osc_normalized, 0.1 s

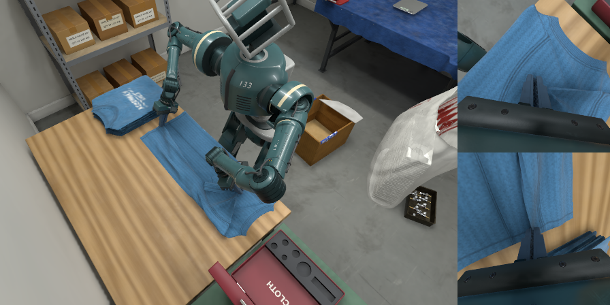R 301 -321 832, 42 0 -91, 91 -1 42, 2. L 260 204 834, -23 44 -87, 88 48 1, 4. Base. Camera 683 623 1871, -39 -46 -80, -76 65 0

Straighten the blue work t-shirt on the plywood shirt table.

[-0.004, -0.001, 0.004, 0.000, 0.000, 0.000, 1.00, -0.002, -0.002, 0.000, 0.000, 0.000, 0.000, 0.89, 0.000, 0.000, 0.000]
